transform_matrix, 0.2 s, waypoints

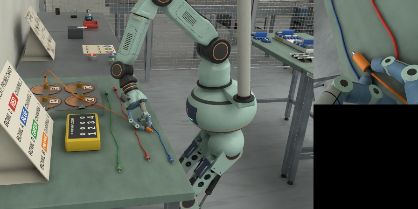R 328 249 18, -29 65 -70, 30 -64 -71, 26, tips 0 28 103, 15 8 146, -15 8 146. Base. Camera 641 1574 689, -24 -89 -39, -97 24 5
matrix: 0.910 0.295 -0.292 0.328 0.415 -0.637 0.649 0.249 0.006 -0.712 -0.702 0.018; gripper: 0.026; thumb: 0.000 0.028 0.103; index: 0.015 0.008 0.146; middle: -0.015 0.008 0.146
base: 0.000 0.000 0.000

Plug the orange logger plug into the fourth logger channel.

matrix: 0.910 0.295 -0.291 0.328 0.415 -0.638 0.649 0.249 0.006 -0.711 -0.703 0.015; index: 0.015 0.008 0.147; middle: -0.015 0.009 0.146
